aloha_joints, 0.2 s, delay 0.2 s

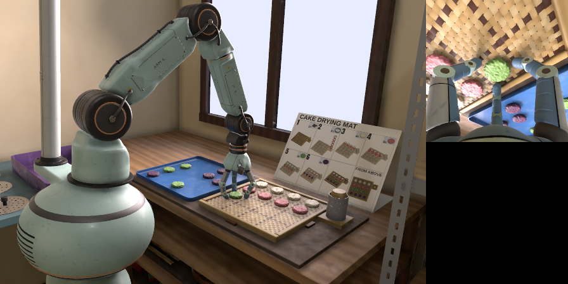R joints 7 41 113 2 22 -119, 444 -57 841, 0 0 -100, -35 94 0, 60, tips 0 -38 146, 33 19 147, -33 19 147. Torso joints 315. Base. Camera -440 -858 1349, 67 70 -26, 73 -69 2
[0.125, 0.711, 1.964, 0.033, 0.389, -2.080, 0.42, 0.000, -0.038, 0.146, 0.033, 0.019, 0.147, -0.033, 0.019, 0.147, 0.315, 0.000, 0.000, 0.000]

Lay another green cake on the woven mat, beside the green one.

[0.055, 0.609, 2.029, 0.016, 0.424, -1.944, 0.42, 0.000, -0.038, 0.146, 0.034, 0.019, 0.146, -0.033, 0.019, 0.147, 0.315, 0.000, 0.000, 0.000]
